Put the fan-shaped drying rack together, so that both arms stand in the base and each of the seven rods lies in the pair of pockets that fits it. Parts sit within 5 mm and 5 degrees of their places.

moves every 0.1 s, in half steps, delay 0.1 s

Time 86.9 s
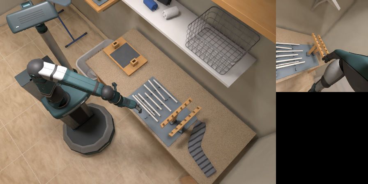C566 R479798356500600500597500475096t515488623i521606624m504606625e369716380

R499520498505510492500t500512501i500488501m500488500
R499532498508514488500t500511501i500486501m500488500
R499538498510518486500t500513500i500488500m500488500
R505544496513520482500t500512500i500489500m500488500
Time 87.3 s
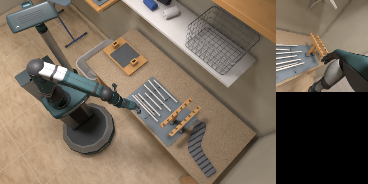C566 R479802356505600503595496469083t515498624i521594626m504596625e369716380

R511548494514522480500t500512500i500489500m500488500
R516548492515522477500t500502500i500499500m500499500
R519548493516522479500t500512500i500494500m500497500
R521548494518520478500t500504500i500497500m500495500
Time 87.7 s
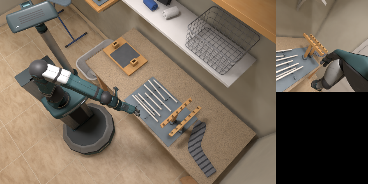C566 R482811356520597511588487454059t515510624i521583626m504584625e372717379

R523548493518520478500m500495500
R527546492518520478500t500501500i500498500m500499500
R529546491518518478500t501516498i500489499m500496499
R535544491519518478500t500499500i500499500m500499500
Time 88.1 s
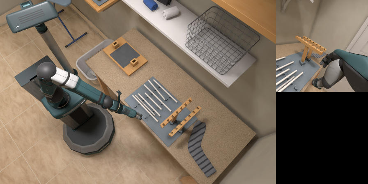C566 R488821355537591519578481440051t515514624i521580626m504581625e382720376

R540542492519518478500t500497500m500498500
R540542492519516476500
R540542494519514476500
R543540495521514477500i500501500
